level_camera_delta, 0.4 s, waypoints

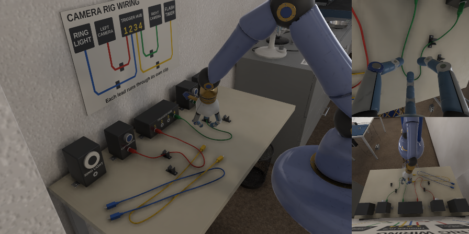R 95 600 896, 2 93 38, 88 -19 44, 34, tips 0 -25 147, 22 13 147, -21 12 147. Base. Camera 1456, -2 54 84, 100 5 0

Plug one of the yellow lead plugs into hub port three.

R474513440536545492496t500502501i498499500m501500501 B500500500
